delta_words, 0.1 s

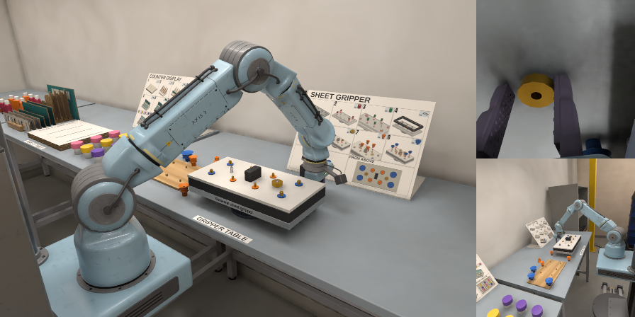R 208 505 960, 1 100 1, -64 1 -77, 38. Base. Camera 1370, -1 37 93, 100 4 0

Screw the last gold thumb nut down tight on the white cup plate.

R right 1 close 17 B500500500
